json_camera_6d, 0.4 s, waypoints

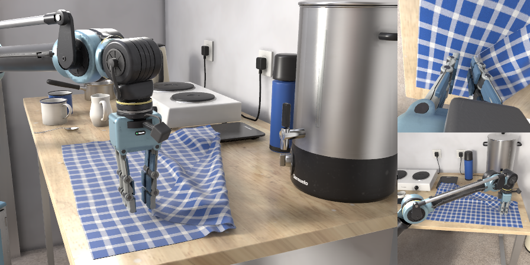R -112 119 877, 1 96 27, 90 -12 41, 24. Camera 1273, 0 -96 -26
{"arm": {"position": [-0.112, 0.119, 0.877], "rotation": [-0.426, -0.238, 0.873, 0.905, -0.120, 0.409], "gripper": 0.024}}

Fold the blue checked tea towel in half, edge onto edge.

{"arm": {"position": [-0.113, 0.111, 0.875], "rotation": [-0.426, -0.238, 0.873, 0.905, -0.118, 0.409], "gripper": 0.024}}
